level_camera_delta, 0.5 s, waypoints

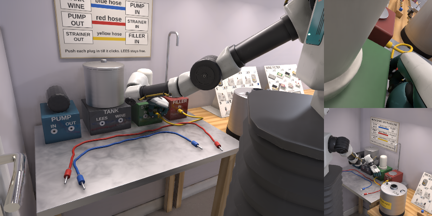R 7 393 908, 2 99 15, 91 -8 41, 6, tips 14 32 106, 18 62 109, 6 45 63, -10 43 56, -22 42 51. Base. Camera 433, 2 35 93, 100 -6 0

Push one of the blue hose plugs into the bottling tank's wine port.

R500501500500500500515t502489501i499511499m500499510r500497508l501498508
